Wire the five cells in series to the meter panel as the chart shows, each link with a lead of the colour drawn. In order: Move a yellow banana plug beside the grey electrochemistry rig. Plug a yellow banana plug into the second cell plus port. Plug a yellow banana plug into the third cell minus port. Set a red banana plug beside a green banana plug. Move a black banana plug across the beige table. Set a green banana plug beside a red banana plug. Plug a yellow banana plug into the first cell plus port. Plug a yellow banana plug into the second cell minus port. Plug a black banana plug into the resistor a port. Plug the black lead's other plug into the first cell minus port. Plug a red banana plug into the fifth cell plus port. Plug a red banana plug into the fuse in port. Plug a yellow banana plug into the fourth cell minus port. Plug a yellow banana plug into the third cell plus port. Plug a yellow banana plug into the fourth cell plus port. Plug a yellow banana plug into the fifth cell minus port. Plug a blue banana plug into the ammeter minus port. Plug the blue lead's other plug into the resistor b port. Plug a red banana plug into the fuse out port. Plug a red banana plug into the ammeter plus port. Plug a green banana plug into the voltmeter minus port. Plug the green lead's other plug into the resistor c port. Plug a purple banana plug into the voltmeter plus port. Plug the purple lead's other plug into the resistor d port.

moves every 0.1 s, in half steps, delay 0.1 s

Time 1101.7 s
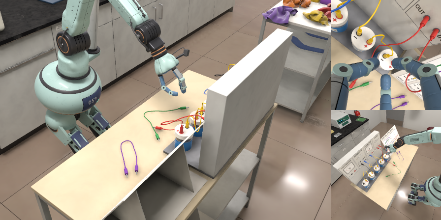C537 R516687524548582470466486407024t500480647i517510647m482510646e426598594

R482512511499474523500
R484514512500474521500
R486514510502474521500
R484516512501474523500
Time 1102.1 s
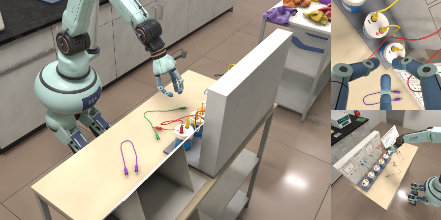C537 R512690527539590479487482402024t500480647i517510647m482510646e428599593

R484518512501474523500
R483520509504472522500
R483520507506474521500
R483524507506474521500
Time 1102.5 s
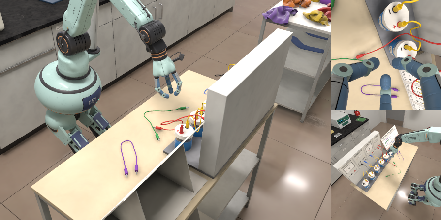C537 R507694529527595487510484402024t500480647i517510647m482510646e431601590

R485526508506474523500
R485526508506472523500
R488526507506472521500
R488526507509474519500
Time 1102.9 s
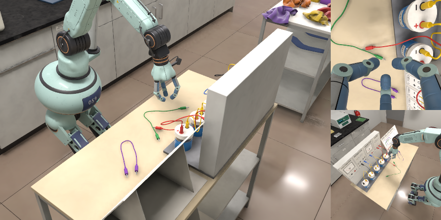C537 R504700531513599496532492406024t500480647i517510647m482510646e435604587

R489528507511474520500
R490528505511474520500
R490528505511474520500
R489528503511474518500
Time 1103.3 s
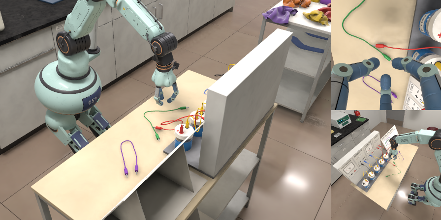C537 R501706533498600505550505414024t500480647i517510647m482510646e441610582

R489530503511472518500
R491530501511474518500
R496528501513474519500
R498528501513472519500
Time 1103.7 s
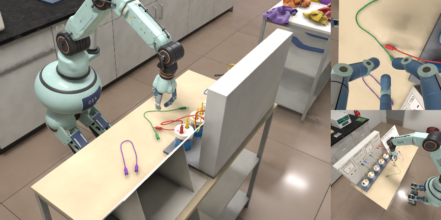C537 R499712533483598512565520426024t500480647i517510647m482510646e448617577

R498526501514472517500
R498526501514474517500
R496538499516476517500
R495554496516480517500
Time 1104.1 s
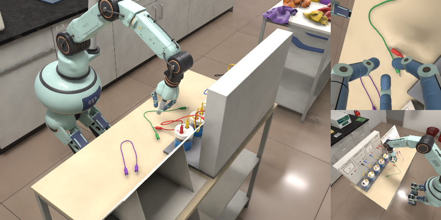C537 R497718533468593518574536444024t500480647i517510647m482510646e455626572

R494566498514488517500
R496572501509496513500
R496560501506500508500
R498540499
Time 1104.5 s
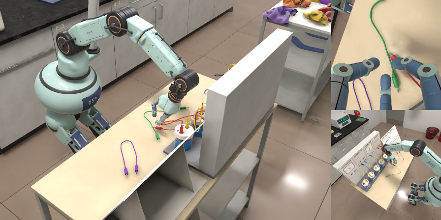C537 R496732533458588523573548451024t500480647i517510647m482510646e461639568

hold
R500506500500500500500
hold
hold
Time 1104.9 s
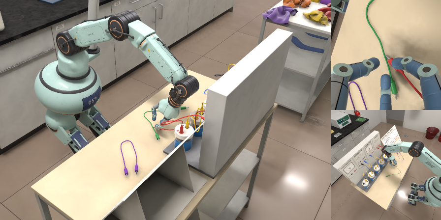C537 R496734533458588524573548451024t500480647i517510647m482510646e462640567

R506510500
R511522499
R507522498
R501516498
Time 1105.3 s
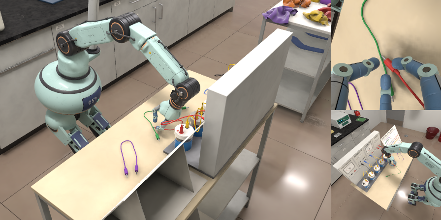C537 R497738533458588524573548451024t500480647i517510647m482510646e463643566

R500508500
R500508500
R500508500
R500508500
